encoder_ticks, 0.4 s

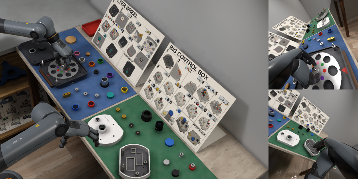R joints 72 121 -59 120 -77 60 -156, 465 -317 1073, 0 0 -100, 100 0 0, 96, tips 17 -13 122, 29 106 123, 6 107 125, -18 107 121. L joints 19 79 -16 119 88 -60 -9, 537 280 908, 0 0 -100, -70 71 0, 15, tips 17 -25 123, 25 -69 125, 6 -45 65, -14 -42 57. Torso joints 577. Base. Camera 291 -1117 2180, 30 64 -71, 93 -35 8
2872,3421,1377,3415,1168,2727,274,96,17,-13,122,29,106,123,6,107,125,-18,107,121,2259,2942,1868,3401,3049,1365,1942,15,17,-25,123,25,-69,125,6,-45,65,-14,-42,57,577,0,0,2048

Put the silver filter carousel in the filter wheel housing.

2872,3421,1377,3415,1168,2727,274,96,17,-13,122,29,106,124,6,107,125,-18,107,121,2259,2942,1868,3401,3049,1365,1942,23,17,-19,123,26,-75,125,6,-44,72,-13,-40,64,577,0,0,2048
